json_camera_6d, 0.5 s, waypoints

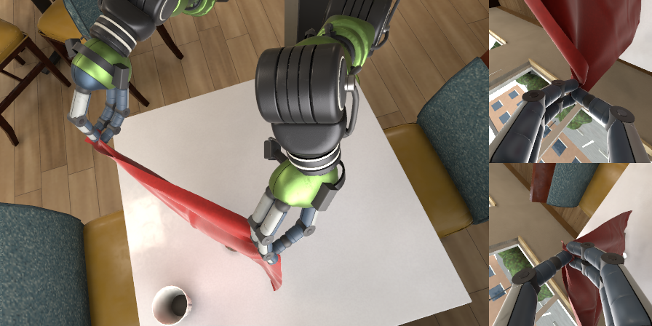R -241 -51 560, -29 79 54, 51 -35 79, 0, tips 0 -6 144, 12 4 146, -12 4 146. L 33 116 459, -36 83 43, 83 7 56, 0, tips 0 10 143, 12 2 146, -12 1 145. Camera 879, -10 -38 -92
{"right": {"position": [-0.241, -0.051, 0.560], "rotation": [-0.811, -0.504, 0.298, 0.507, -0.352, 0.787], "gripper": 0.000, "thumb": [0.000, -0.006, 0.144], "index": [0.012, 0.004, 0.146], "middle": [-0.012, 0.004, 0.146]}, "left": {"position": [0.033, 0.116, 0.459], "rotation": [-0.430, -0.553, 0.713, 0.828, 0.074, 0.556], "gripper": 0.000, "thumb": [0.000, 0.010, 0.143], "index": [0.012, 0.002, 0.146], "middle": [-0.012, 0.001, 0.145]}}

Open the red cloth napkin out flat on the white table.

{"right": {"position": [-0.241, -0.051, 0.560], "rotation": [-0.811, -0.504, 0.296, 0.505, -0.350, 0.788], "gripper": 0.000, "thumb": [0.000, 0.022, 0.126], "index": [0.012, -0.020, 0.132], "middle": [-0.012, -0.020, 0.133]}, "left": {"position": [0.034, 0.116, 0.458], "rotation": [-0.429, -0.550, 0.717, 0.829, 0.076, 0.555], "gripper": 0.000, "thumb": [0.000, -0.016, 0.127], "index": [0.012, 0.024, 0.131], "middle": [-0.012, 0.022, 0.133]}}
